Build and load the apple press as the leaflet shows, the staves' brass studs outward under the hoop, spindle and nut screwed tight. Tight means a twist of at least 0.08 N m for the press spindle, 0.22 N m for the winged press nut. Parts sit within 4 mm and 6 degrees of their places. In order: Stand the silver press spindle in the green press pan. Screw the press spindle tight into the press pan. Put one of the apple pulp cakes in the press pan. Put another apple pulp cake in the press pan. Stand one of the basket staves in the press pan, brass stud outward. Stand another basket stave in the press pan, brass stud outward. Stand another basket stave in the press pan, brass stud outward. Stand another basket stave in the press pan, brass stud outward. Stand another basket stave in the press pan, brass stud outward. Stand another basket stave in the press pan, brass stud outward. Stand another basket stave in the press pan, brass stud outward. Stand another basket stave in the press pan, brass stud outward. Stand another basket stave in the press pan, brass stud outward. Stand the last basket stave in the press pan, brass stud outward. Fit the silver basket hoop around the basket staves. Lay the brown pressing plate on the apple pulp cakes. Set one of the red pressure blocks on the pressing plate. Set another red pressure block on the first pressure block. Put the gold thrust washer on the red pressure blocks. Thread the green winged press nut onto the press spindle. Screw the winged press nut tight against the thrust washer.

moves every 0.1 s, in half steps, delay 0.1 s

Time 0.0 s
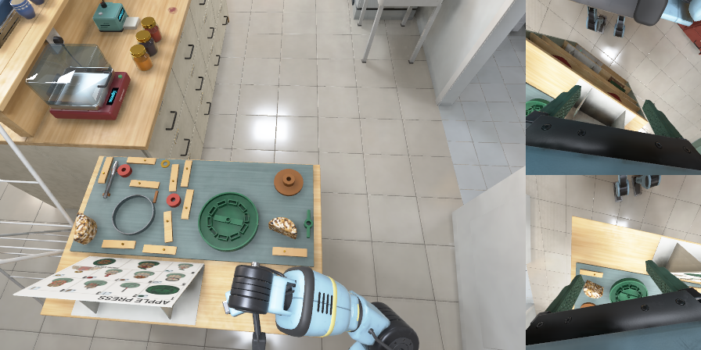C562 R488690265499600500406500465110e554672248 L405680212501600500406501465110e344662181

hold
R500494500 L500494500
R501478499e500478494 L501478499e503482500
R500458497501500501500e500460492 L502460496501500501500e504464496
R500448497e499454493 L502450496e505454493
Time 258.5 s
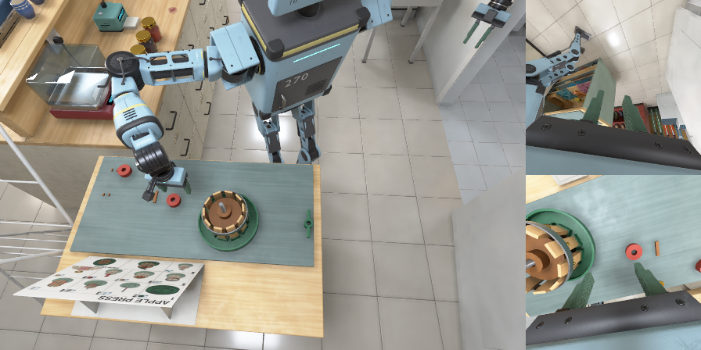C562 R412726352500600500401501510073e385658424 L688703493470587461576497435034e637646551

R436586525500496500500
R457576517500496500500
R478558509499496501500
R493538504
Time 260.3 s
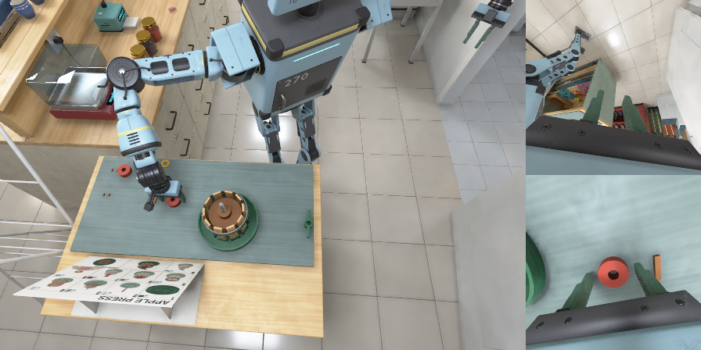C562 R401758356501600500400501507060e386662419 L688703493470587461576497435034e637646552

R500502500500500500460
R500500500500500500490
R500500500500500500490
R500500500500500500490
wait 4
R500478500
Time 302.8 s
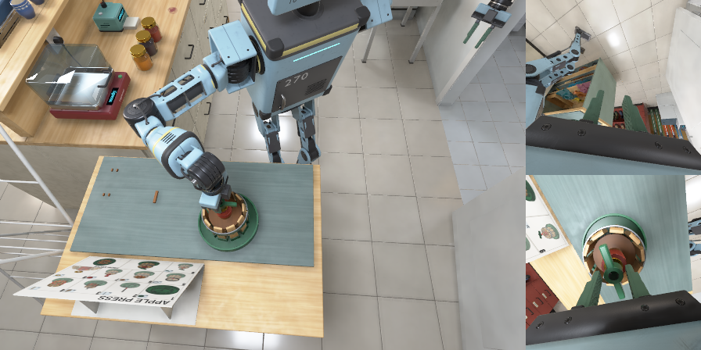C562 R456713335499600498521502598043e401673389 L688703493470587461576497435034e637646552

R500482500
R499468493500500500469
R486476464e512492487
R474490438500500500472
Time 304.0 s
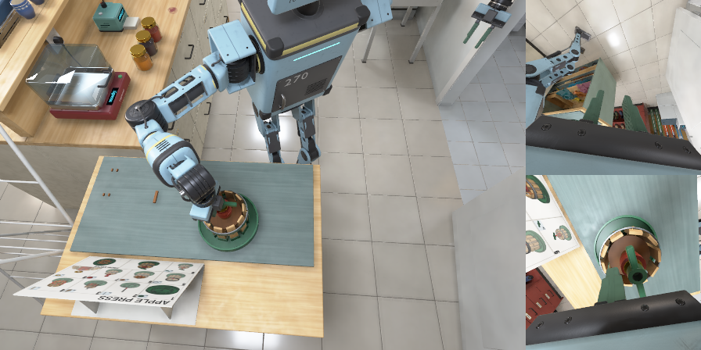C562 R449715328499600499521501598000e402673388 L688703493470587461576497435034e638646552

R480516553
R492506569
R519500569
R546498558
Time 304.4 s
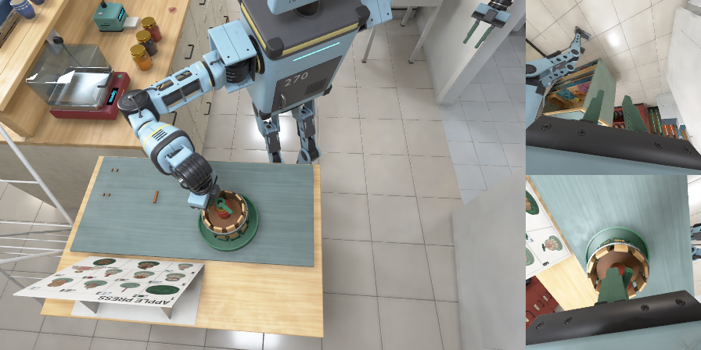C562 R448716340499600498521502598000e396671396 L688703493470587461576497435034e638646552

R566500529
R574500499
R566500465
R546500440
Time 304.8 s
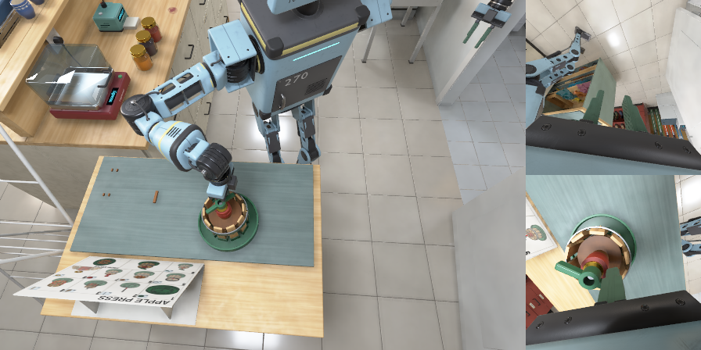C562 R462716341499600499521501598000e402674388 L688703493470587461576497435034e638646552

R514500429e536504460
R481500428
R451500445
R432498469
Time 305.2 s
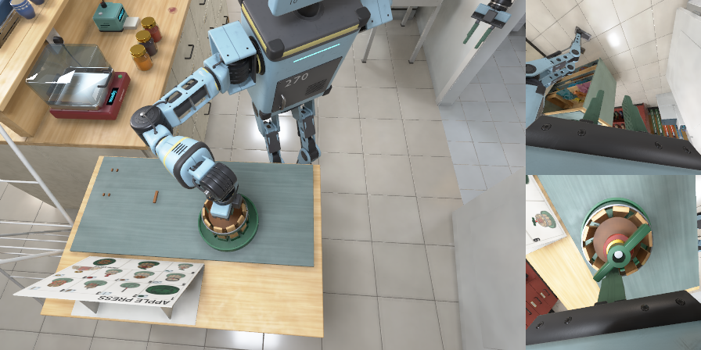C562 R460716327499600499521501598000e407674382 L688703493470587461576497435034e637646552

R426500504
R434500535
R458500559
R485500573
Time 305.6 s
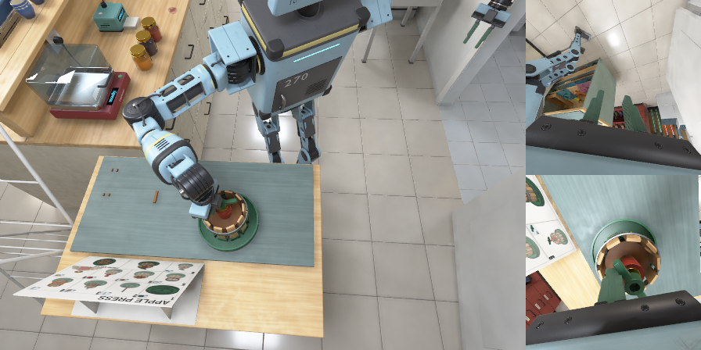C562 R447716333499600499521501598000e399672392 L688703493470587461576497435034e637646552

R519500569
R548500557
R568500528
R574500499
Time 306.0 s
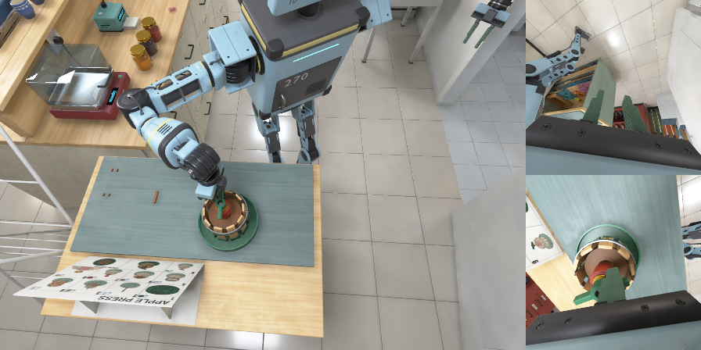C562 R457716344499600499521502598000e397672394 L688703493470587461576497435034e637646551

R566500465
R546500440
R513500427
R480500429e520498480
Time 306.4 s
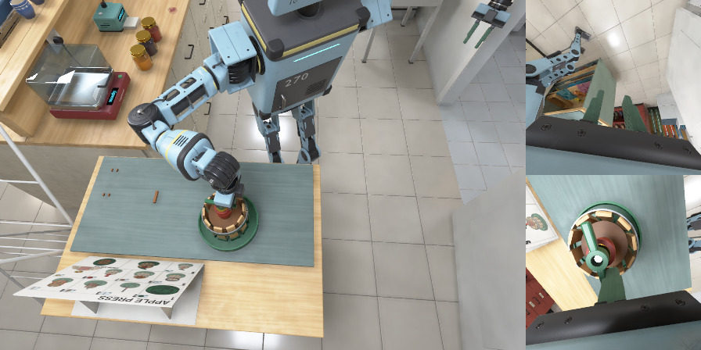C562 R464716332499600500521501598000e407675383 L688703493470587461576497435034e637646551

R452500446
R434500471
R426500504
R433500533
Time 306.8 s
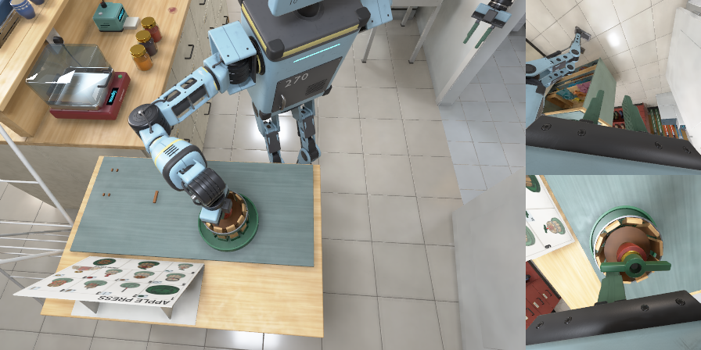C562 R452716327499600499521501598000e404674386 L688703493470587461576497435034e637646551

R457500557
R485500573
R520498571
R548498557
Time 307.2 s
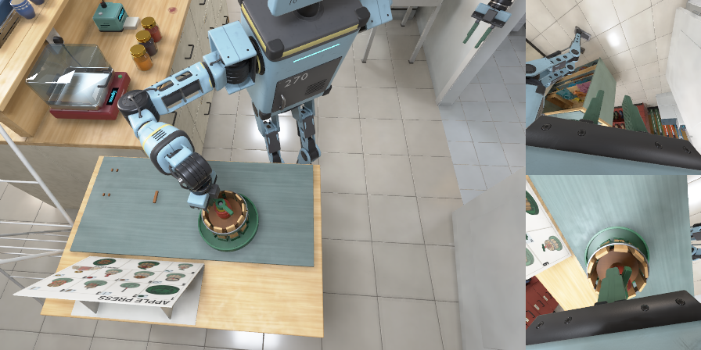C562 R450716342499600498521502598000e396671396 L688703493470587461576497435034e637646551

R568500528
R574502499
R566502465
R546500440
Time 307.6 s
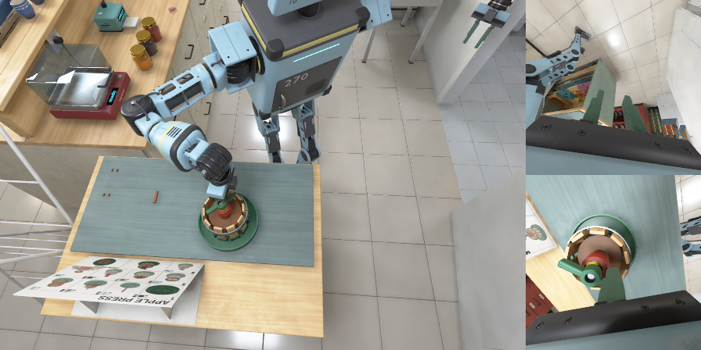C562 R464716339499600499521501598000e402674388 L688703493470587461576497435034e637646551

R513500427e538504461
R480500429
R449500446
R432502472
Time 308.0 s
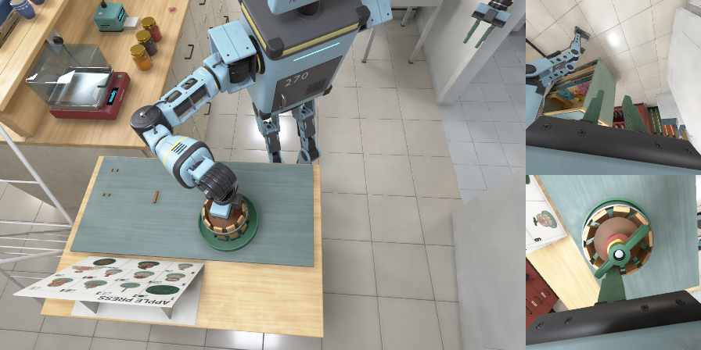C562 R458716327499600500521501598000e407674382 L688703493470587461576497435034e638646552

R428500503
R434500535
R457500560
R486498574
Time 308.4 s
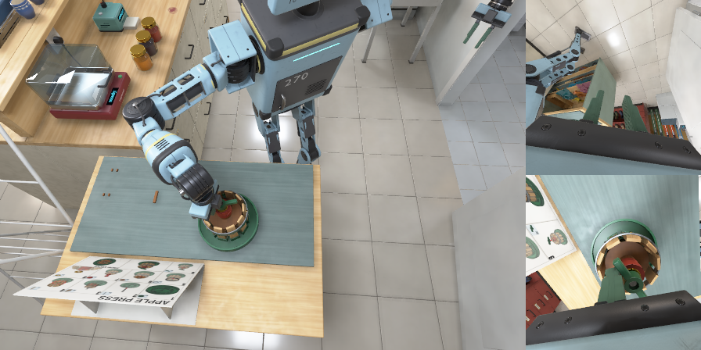C562 R447716335499600499521502598000e398672393 L688703493470587461576497435034e638646552

R522498569
R549500555
R568500528
R572500497
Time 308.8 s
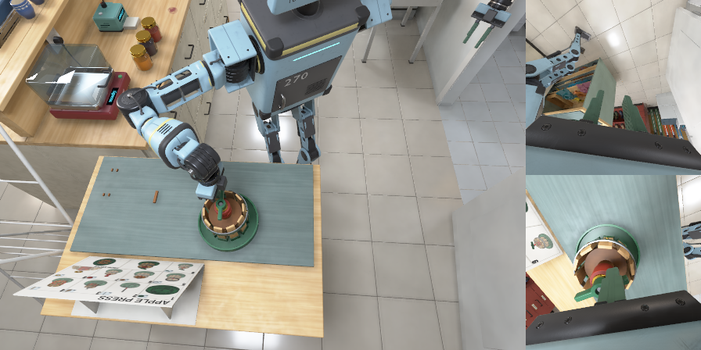C562 R455716344499600498521502598000e397672394 L688703493470587461576497435034e638646552

R564500464
R546500440
R511500428e536504462
R484500431e521498479
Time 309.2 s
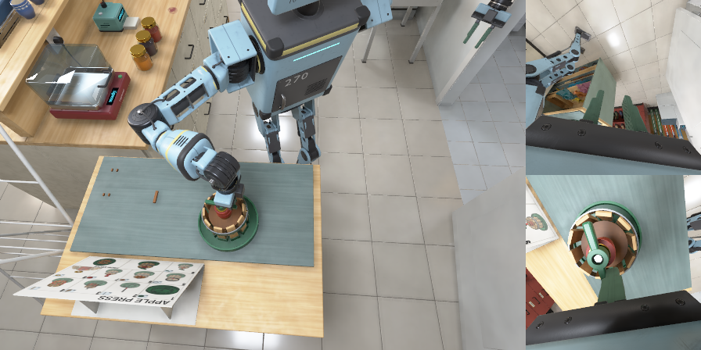C562 R464716331499600499521501598000e407675383 L688703493470587461576497435034e638646552

R483500457
R494504487
R499498499
hold
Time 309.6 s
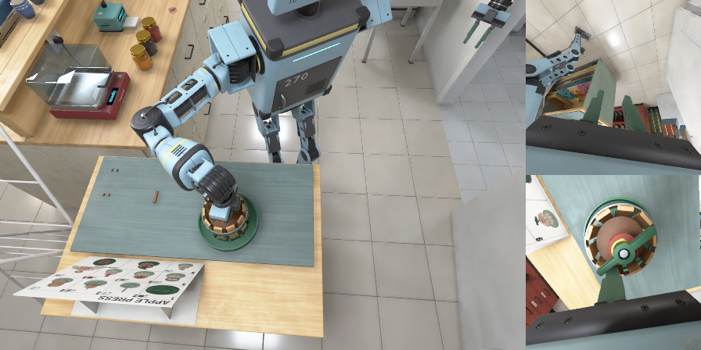C562 R463716328499600499521501598000e408675381 L688703493470587461576497435034e637646552

R499500499
R496500496
R492500494
R491500492497500500500
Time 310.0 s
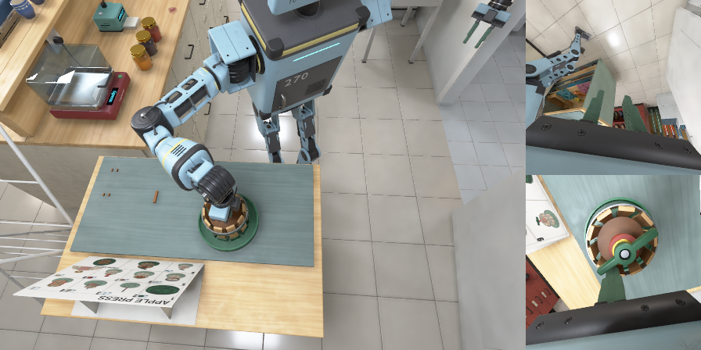C562 R461716327499600499521501598000e408675381 L688703493470587461576497435034e637646552

R491500492
R489500494
R489500494
R490500495
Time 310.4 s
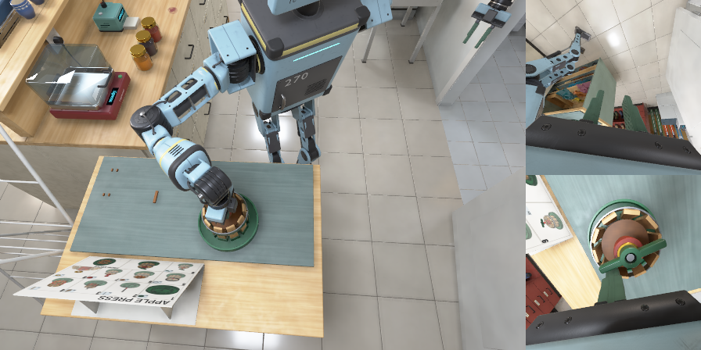C562 R460716326500600498521502598000e407674382 L688703493470587461576497435034e637646552

R490500495
R489500497
R487500498
R487500498
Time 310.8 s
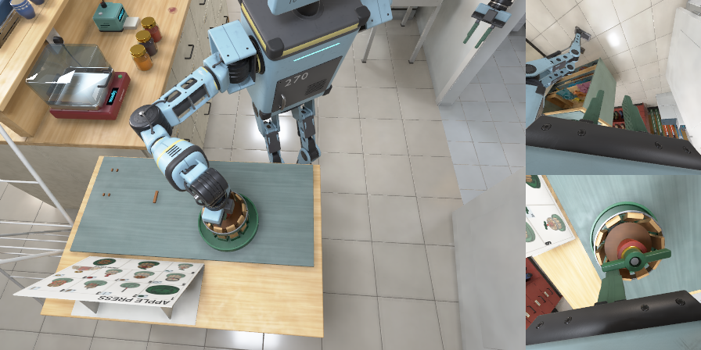C562 R457716325500600498521502598000e407674383 L688703493470587461576497435034e637646552

R487500498
R486500499
R484500501
R484500501
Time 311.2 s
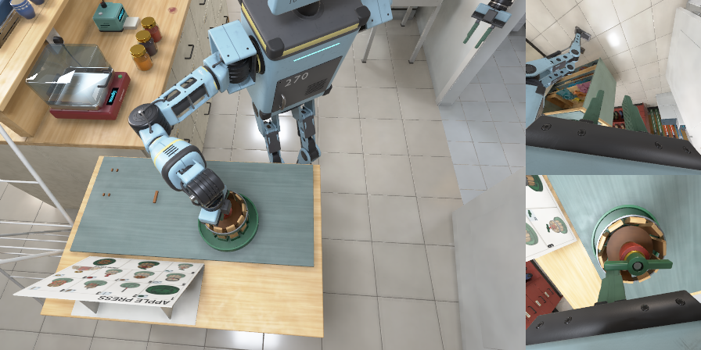C562 R455716325500600498521502598000e406674384 L688703493470587461576497435034e637646552

R484500501
R483500502
R481500503
R479500503
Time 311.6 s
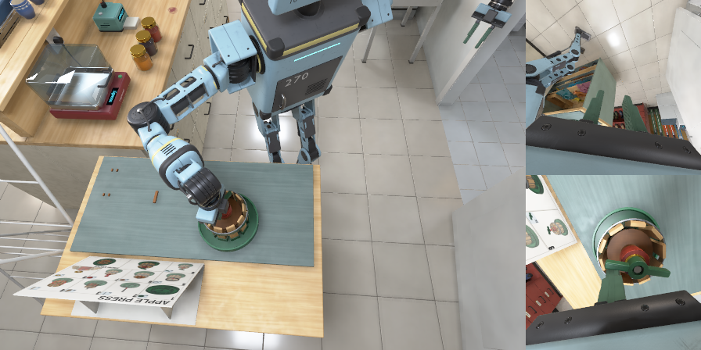C562 R454716326500600498521502598000e404674385 L688703493470587461576497435034e637646552

R477500504
R500500500500500500500
hold
hold
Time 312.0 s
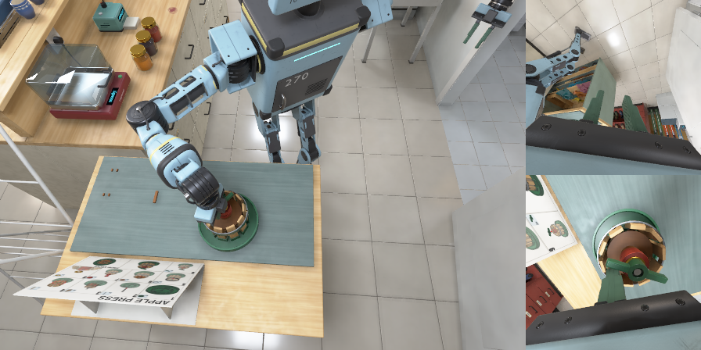C562 R453716326501600498521502598000e404674386 L688703493470587461576497435034e637646552

hold
hold
hold
R506486497501500501540
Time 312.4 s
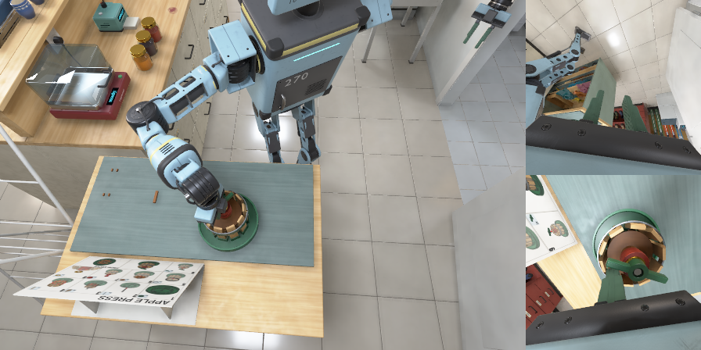C562 R453716326501600498521502598000e404674386 L688703493470587461576497435034e637646552

R514470495503500503540
R514460495501500501540
R507456499499500499540
R501448507491504490529
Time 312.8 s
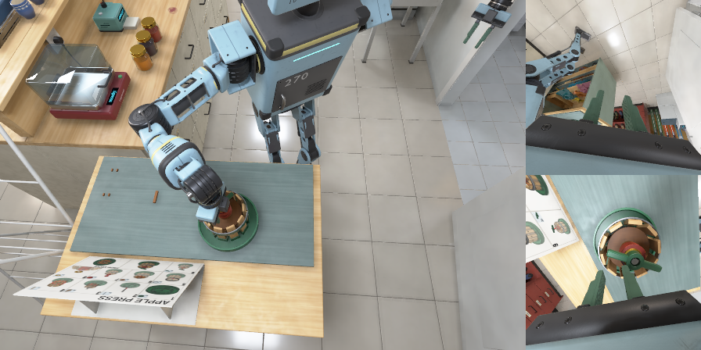C562 R456708325500600498521502598045e407673383 L688703493470587461576497435034e637646552

R498440515483508481500
R489426536478510472500
R484414557474512467500
R477410574475510469500
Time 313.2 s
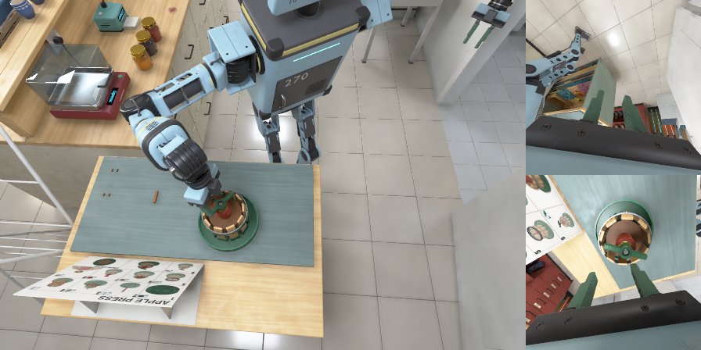C562 R454692332518597481530513595060e396669396 L688703493470587461576497435034e637646552

R477412582479508470500
R475414586479508470500e451496611
R474416588481510469500
R471420590481508469500
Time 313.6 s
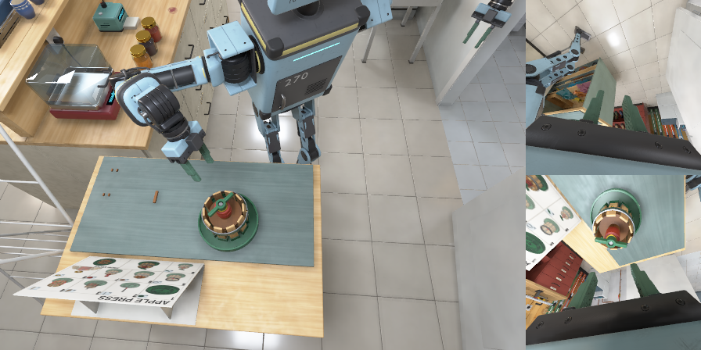C562 R447671353538584462541521589060e385668420 L688703493470587461576497435034e638646552

R471426593479508468500
R474434591477508462500e487550621
R476448581476508458500e501566612
R483474556478506461500
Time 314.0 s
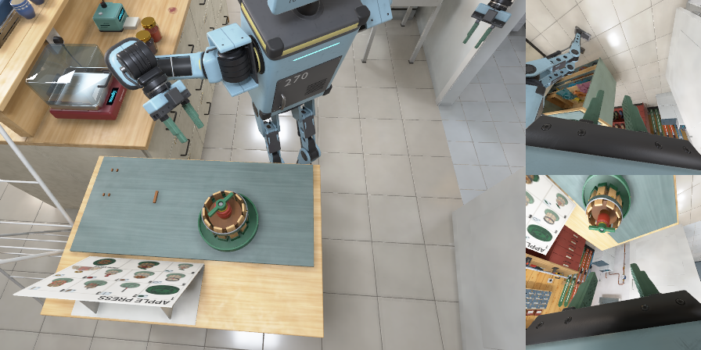C562 R442659370554566447552524582060e382677445 L688703493470587461576497435034e638646552

R491496529483504469500
R498504510491502481500
hold
hold
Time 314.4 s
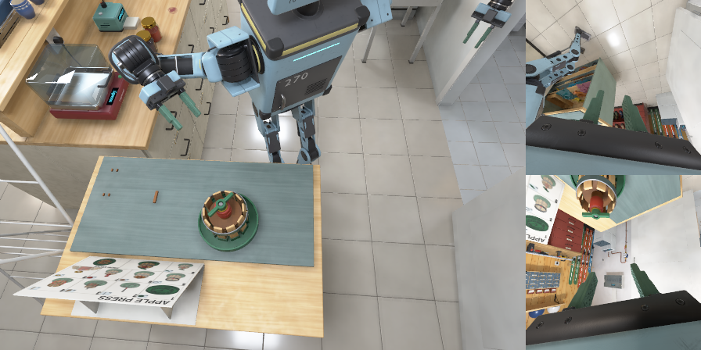C562 R441659374562552441557522579060e384686455 L688703493470587461576497435034e637646552

hold
hold
hold
hold
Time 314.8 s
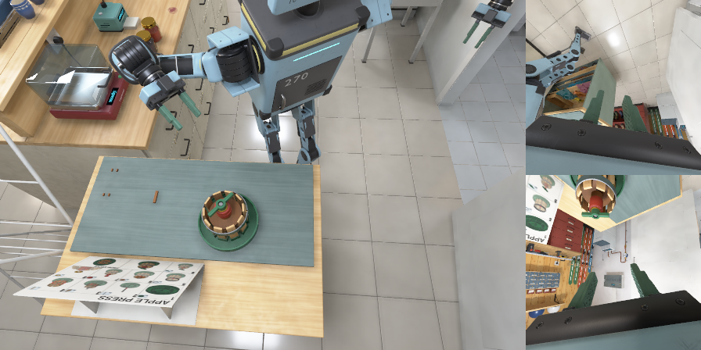C562 R441659374562552441557522579060e384686455 L688703493470587461576497435034e637646552

hold
hold
hold
hold
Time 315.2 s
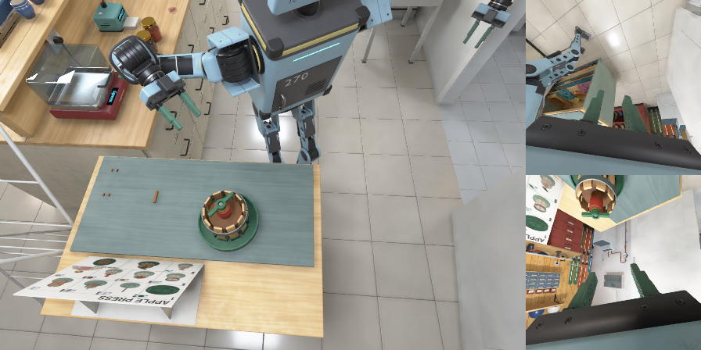C562 R441659374562552441557522579060e384686455 L688703493470587461576497435034e637646552

done
